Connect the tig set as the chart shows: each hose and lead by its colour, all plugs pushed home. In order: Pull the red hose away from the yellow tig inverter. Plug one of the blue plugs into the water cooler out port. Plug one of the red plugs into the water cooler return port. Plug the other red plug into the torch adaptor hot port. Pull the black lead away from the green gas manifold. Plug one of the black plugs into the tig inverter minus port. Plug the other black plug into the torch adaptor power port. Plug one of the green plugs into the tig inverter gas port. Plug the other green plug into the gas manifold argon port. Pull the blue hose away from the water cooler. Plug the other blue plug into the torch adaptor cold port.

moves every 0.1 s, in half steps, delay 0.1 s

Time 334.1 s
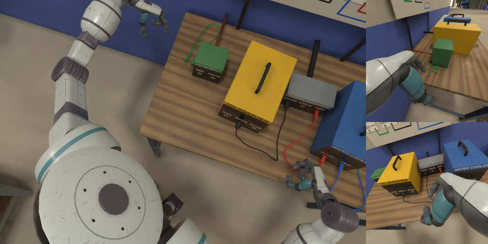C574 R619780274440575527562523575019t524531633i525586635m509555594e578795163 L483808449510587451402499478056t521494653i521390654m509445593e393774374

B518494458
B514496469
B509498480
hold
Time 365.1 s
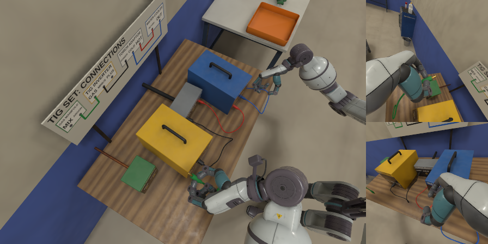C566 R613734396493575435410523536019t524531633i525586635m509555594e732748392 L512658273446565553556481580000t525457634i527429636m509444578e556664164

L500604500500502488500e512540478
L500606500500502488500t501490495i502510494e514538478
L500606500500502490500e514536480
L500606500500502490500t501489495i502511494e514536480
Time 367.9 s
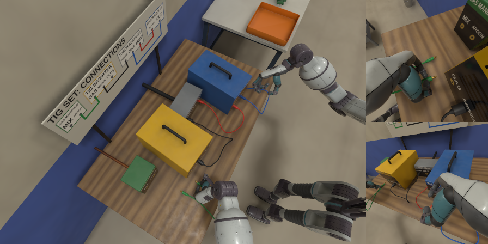C566 R613734396493575435410523536019t524531633i525586635m509555594e732748392 L529787283496584555550454573000t525457633i528429636m509444577e566708164

L524510516498504494500
L510504506
hold
L500500500
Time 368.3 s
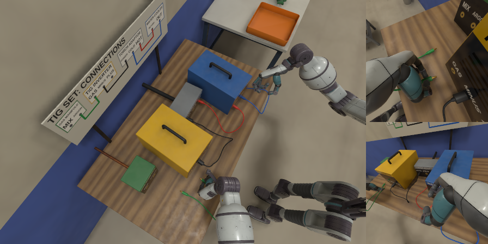C566 R613734396493575435410523536019t524531633i525586635m509555594e732748392 L535789287501584554551453573000t525457633i528429636m509444578e565710167

hold
hold
hold
L482498514498498496500
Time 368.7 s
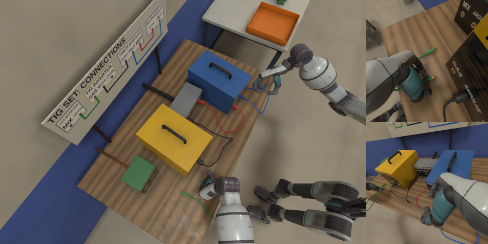C566 R613734396493575435410523536019t524531633i525586635m509555594e732748392 L535789287501584554550453573000t525457633i528429636m509444578e565710168

L466494526496498492500
L466494528496498492500t501490496m500500501
L474498520496498494500t501491496
L486498512
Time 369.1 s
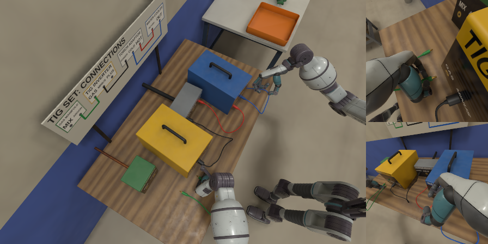C566 R613734396493576435410523536019t524531633i525586635m509555594e732748392 L530789290504585552548453574000t525457633i528429636m509444578e563710173

hold
hold
hold
hold
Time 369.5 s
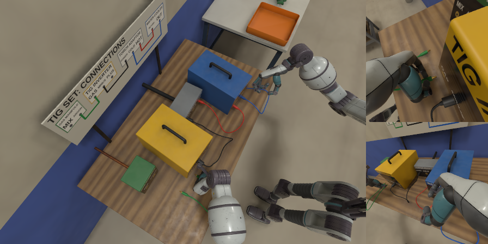C566 R613734396493575435410523536019t524531633i525586635m509555594e732748392 L528788292505586551547453575000t525457633i528429636m509444579e562711175

hold
L498500502
L494500504
L492502506
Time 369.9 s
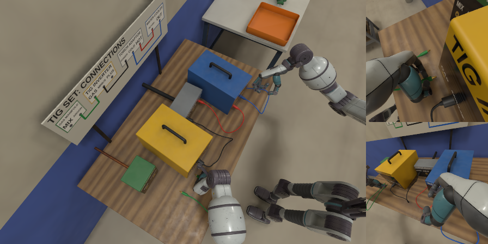C566 R613734396493575435410523536019t524531633i525586635m509555594e732748392 L528789292505586551547453575000t525457633i528429636m509444579e562711175

L490502506
L490502506
L490500506
L492502506
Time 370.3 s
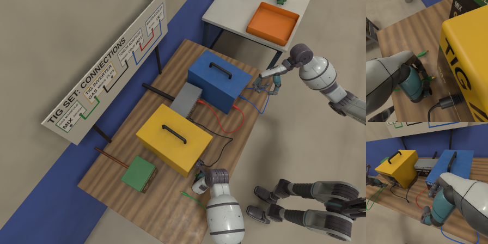C566 R613734396493575435410523536019t524531633i525586635m509555594e732748392 L526789293505586551547453575000t525457633i528429636m509444579e561711177

L490502506
L490500506
L490500508e494494510
L492500508498500498500
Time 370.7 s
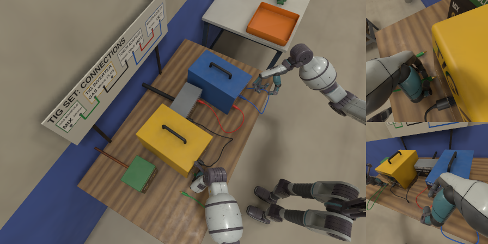C566 R613734396493575435410523536019t524531633i525586635m509555594e732748392 L524789295505586551547453575000t525457633i528429636m509444579e561711178

L492500508
L490498506
L490498506
L490498506t502489495i502511493
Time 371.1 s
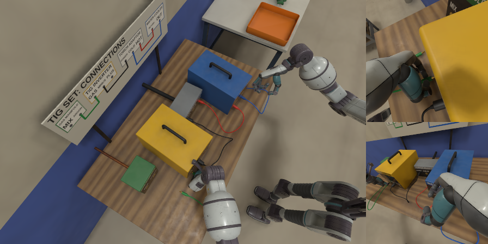C566 R613734396493575435410523536019t524531633i525586635m509555594e732748392 L522789296506586550546453575000t525457633i528429636m509444579e560711181

Lt503487494i502513492
Lt503485493i502515491
Lt503483492i503517490
Lt504481490i504518488
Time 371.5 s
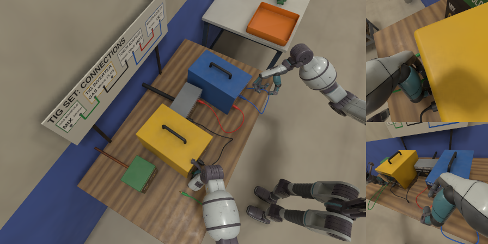C566 R613734396493575435410523536019t524531633i525586635m509555594e732748392 L521789297506586550546453575000t524457633i527429635m509444579e560711182

Lt503480490i504519488
L496500502
L492500504
L490500506
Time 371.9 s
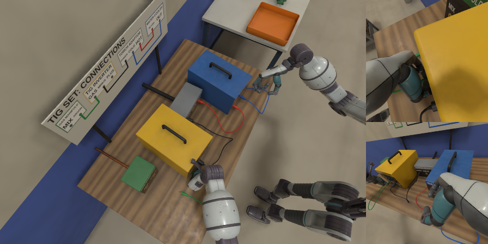C566 R613734396493575435410523536019t524531633i525586635m509555594e732748392 L521789297506586550546453575000t525456633i528429636m509444579e560711182

L488500506
L488500508
L486500510
L484500510
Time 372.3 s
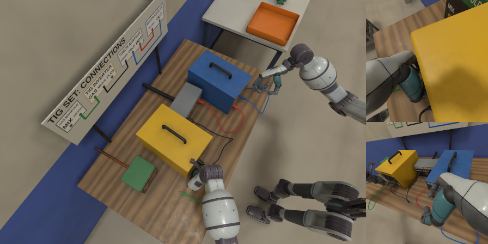C566 R613733395493575435410523536019t524531633i525586635m509555594e732748392 L520789297506586550546453575000t523456633i528429636m509444579e560711182

L484500512
hold
hold
hold
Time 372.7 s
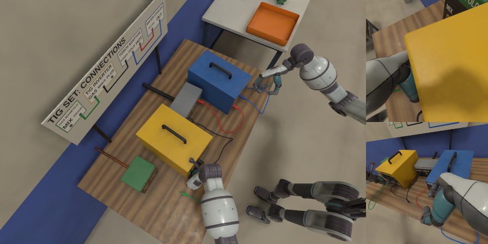C566 R613733395493576435410523536019t524531633i525586635m509555594e732748392 L519789298506586550546453575000t522456633i527429636m509444579e559711184

hold
L494500504
L498500502
L500500500
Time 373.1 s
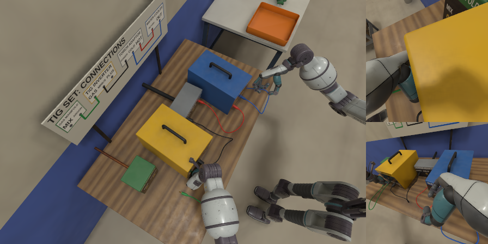C566 R613733396493576435410523536019t524531633i525586635m509555594e732748392 L519789298506586550546453575000t522456633i528429636m509444579e559711183

L504500498
hold
Lt504482490i503518489
Lt503484491i503516490m500500499
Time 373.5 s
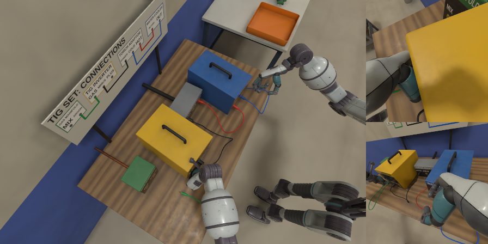C566 R613734396493575435410523536019t524531633i525586635m509555594e732748392 L519789298506586551546453575000t523456633i528429636m509444579e559711183

Lt502487494i502513493
Lt502490495i502511494
Lt501496498i501504498m500500501
Lt500501500i501500500m500500501
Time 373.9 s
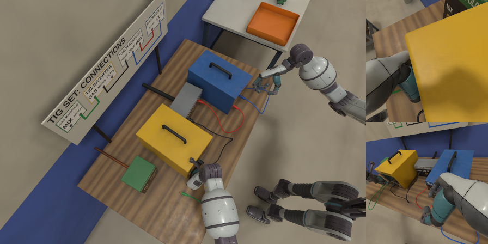C566 R613734396493575435410523536019t524531633i525586635m509555594e732748392 L519789298506586550546453575000t523456633i527429636m509444578e559711183

Li500499500
Li500499500
Lt500501500i500499500
Lt500503500i500497500
Lt500507500i499492499m500501504
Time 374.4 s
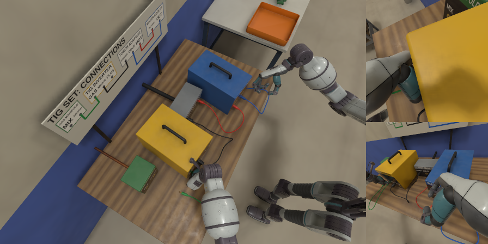C566 R613734396493575435410523536019t524531633i525586635m509555594e732748392 L520789298506586550546453575003t523458633i527427636m509444579e559711183

Lt501508500i499491499m500502508
Lt501504500i499495499m500502509
Lm500501508
Lt500499500m500500506
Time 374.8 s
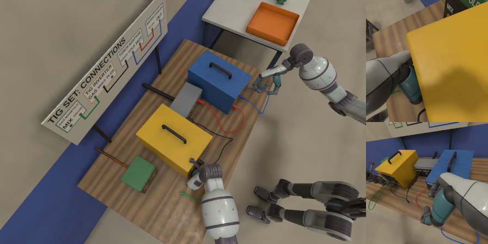C566 R613734396493575435410523536019t524531633i525586635m509555594e732748392 L520789298506586550546453575012t524465633i526419635m509446588e559711183

Lt500499500
hold
hold
L508482482m500500501
L518466464500498500500
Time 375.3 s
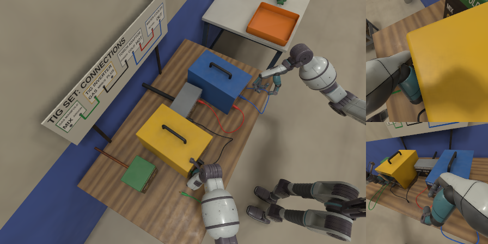C566 R613734396493575435410523536019t524531633i525586635m509555594e732748392 L520789298506586550546453575011t524464633i526419635m509446592e559711183

L522454450498496506500e504472452
L526456450494494514500e504474458
L518470464490490520500e502486482
L510490480486486524500
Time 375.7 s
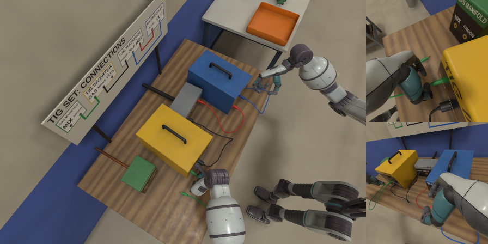C566 R613734396493575435410523536019t524531633i525586635m509555594e732748392 L524781289500587549546457577011t524464633i526419635m509446593e561707174

L504504488484486528500
L502508486484486530500
L500508476486486530500
L502508462486486530500
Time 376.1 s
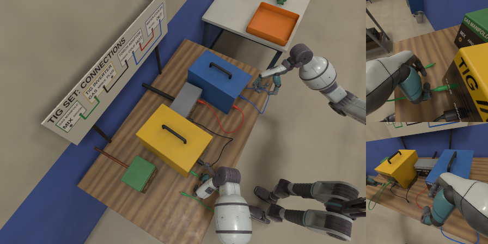C566 R613734396493575435410523536019t524531633i525586635m509555594e732748392 L524780285481590540546471584011t524464633i526419635m509446593e561708176

L505510444488484528500e506508492
L505510436490484526500e510508480
L505510438490488522500e520520474
L502510446490490518500e528534476
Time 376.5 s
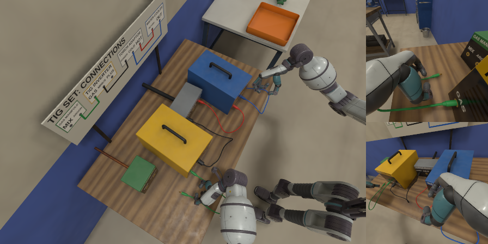C566 R613734396493575435410523536019t524531633i525586635m509555594e732748392 L524781273457586528540490591011t524464633i526419635m509446593e562710174

L502510462492492514500e524532486
L504512478494494510500e516526494
Le508516500
hold
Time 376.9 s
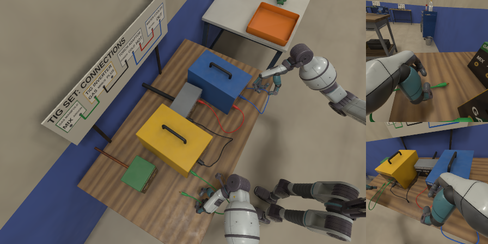C566 R613734396493575435410523536019t524531633i525586635m509555594e732748392 L524783264447582521535499594011t524464633i526419635m509446593e567716170

hold
hold
hold
L482512506e506514506
L462522514500502502500e514530512
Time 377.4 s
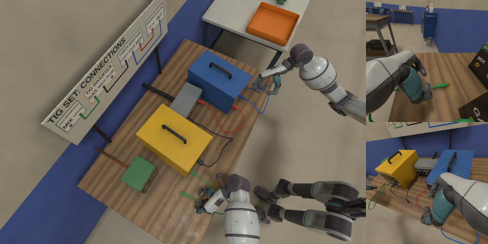C566 R613734396493575435410523536019t524531633i525586635m509555594e732748392 L524783264447582520535500594011t524464633i526419635m509446593e567717170

L452530518e520544514
L452530518e524550516
L454530516500502500500e522546518
L454526516
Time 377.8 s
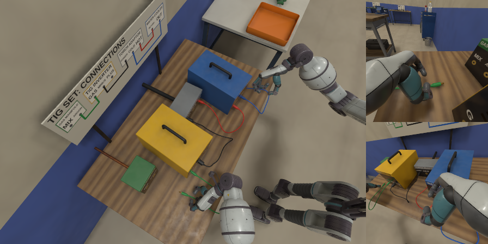C566 R613734396493575435410523536019t524531633i525586635m509555594e732748392 L515789267447582520535500594011t524464633i526419635m509446593e571725174

L462524514500502502500
L470522512
L482522508
L488522502e512518506
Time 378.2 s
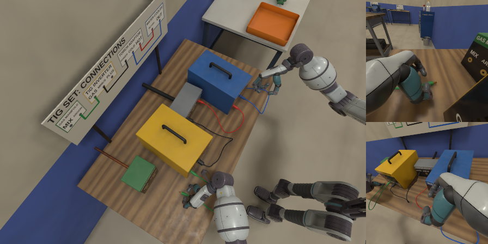C566 R613734396493576435410523536019t524531633i525586635m509555594e732748392 L508793270447582521536500593011t524464633i526419635m509446593e572729178

L494520500e518524504
L500520500e516524502
L502514500e510514502
L500506500
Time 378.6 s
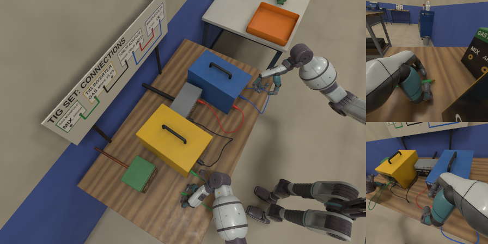C566 R613734396493575435410523536019t524531633i525586635m509555594e732748392 L506798271447582521537500593011t524464633i526419635m509446593e574733179

hold
hold
hold
hold
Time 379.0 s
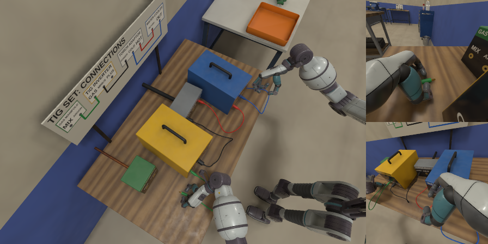C566 R613734396493575435410523536019t524531633i525586635m509555594e732748392 L506799271447582521537500593011t524464633i526419635m509446593e575734179

hold
hold
L500498500
hold
hold
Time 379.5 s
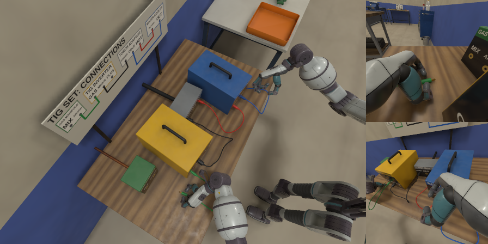C566 R613734396493575435410523536019t524531633i525586635m509555594e732748392 L506799271446582521537500593011t524464633i526419635m509446593e575734179

hold
L500504500
L500508500
L500510500
L500510500e508512500
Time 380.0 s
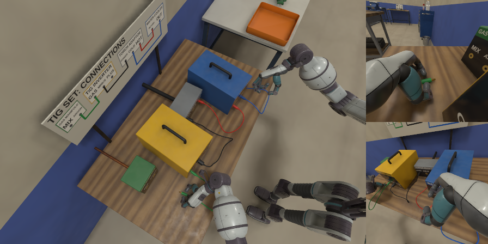C566 R613734396493575435410523536019t524531633i525586635m509555594e732748392 L506800271446582521537500593011t524464633i526419635m509446593e575734179

L500510500e514520500
L500512500e516522502
R500500500 L500500500e498498500
Le494492500
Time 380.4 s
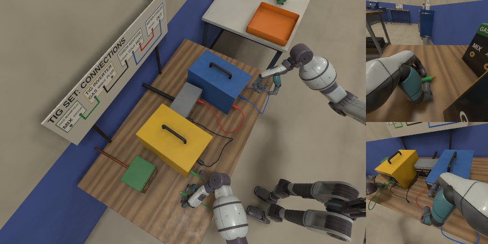C566 R613734396493575435410523536019t524531633i525586635m509555594e732748392 L506801271447582521537500593011t524464633i526419635m509446593e577737180

hold
hold
hold
hold
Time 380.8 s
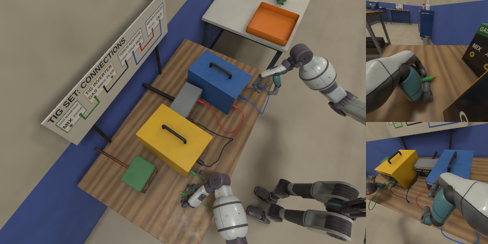C566 R613734396493575435410523536019t524531633i525586635m509555594e732748392 L506801271447582521537500593011t524464633i526419635m509446593e577736179

Li500501500
Lt500497500i500504500
Lt500496500i500505500
Li500505500
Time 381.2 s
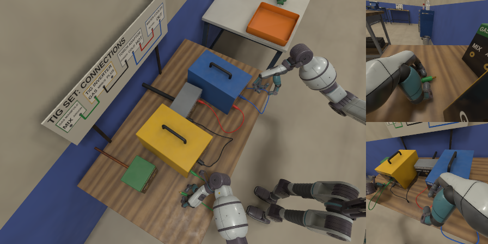C566 R613734396493575435410523536019t524531633i525586635m509555594e732748392 L506801271446582521537500593009t524463633i526421635m509446593e577736180

Li501505500
Lt500498500i501505500
Lt500498500i501505500
Lt500501500i499500500
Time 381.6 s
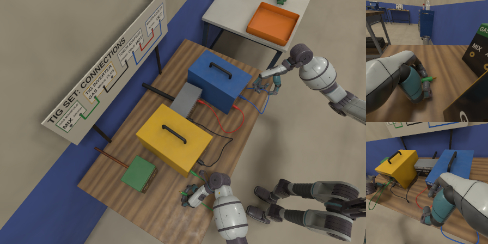C566 R613734396493575435410523536019t524531633i525586635m509555594e732748392 L506801271446582521537500593003t524459633i527427635m509446593e577736180

Lt500498499i500502499m500500499
L500502500t500495498i501505498m500500496
Lt500494497i501506497
L500504500t501495498i501505498m500500496
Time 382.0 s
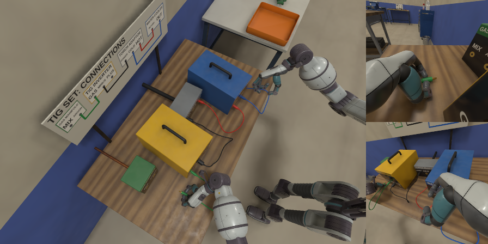C566 R613734396493575435410523536019t524531633i525586635m509555594e732748392 L506801271446582521537500593001t524459633i527429635m509446590e577736180

Lm500500496
Lm500500496
Lt500495499i501505498m500500496
Lt500494498i501506497m500500496
